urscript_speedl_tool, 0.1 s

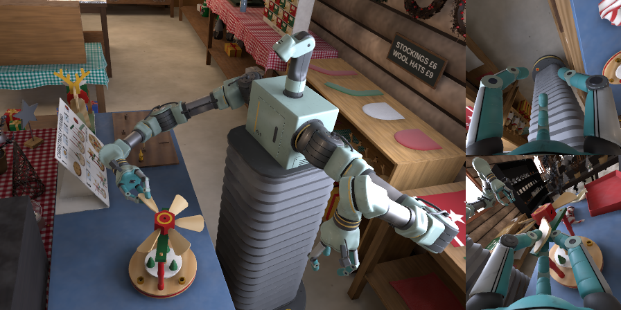R -188 828 866, 63 5 -77, -40 87 -27, 0, tips 0 -10 146, 5 4 146, -6 4 145. L 322 757 608, -2 100 0, -93 -1 -38, 55, tips 0 36 147, 31 -18 147, -30 -18 147. Base. Camera 1066, 6 59 81, 99 -10 0

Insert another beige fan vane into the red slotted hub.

speedl(in_tool([-0.002, -0.001, 0.026, 0.00, 0.00, 0.00]), a=5) # right
rq_move(244) # right
set_thumb([0.000, 0.000, 0.000]) # right
set_index([0.000, 0.000, 0.000]) # right
set_middle([0.000, 0.000, 0.000]) # right
speedl(in_tool([0.000, 0.000, 0.000, 0.00, 0.00, 0.00]), a=5) # left
rq_move(157) # left
set_thumb([0.000, 0.000, 0.000]) # left
set_index([0.000, 0.000, 0.000]) # left
set_middle([0.000, 0.000, 0.000]) # left
set_base([0.000, 0.000, 0.00])
